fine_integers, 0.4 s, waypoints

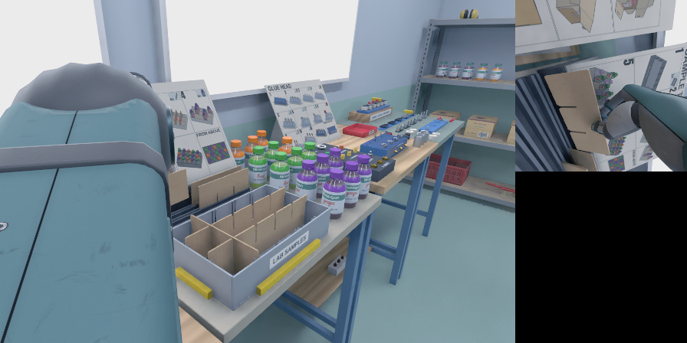R 161 -832 96, -39 -48 -79, 71 -70 7, 0, tips 15 41 124, 21 53 125, 5 53 124. Base. Camera 35 -103 412, -16 -91 -37, -99 16 3
16089,-83202,9619,25096,10178,-8259,0,1487,4100,12357,2053,5261,12548,465,5306,12435,0,0,0

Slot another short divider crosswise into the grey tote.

16004,-83109,16575,25111,10169,-8272,0,1907,6962,10903,1941,3241,11535,504,4441,11966,4,0,5
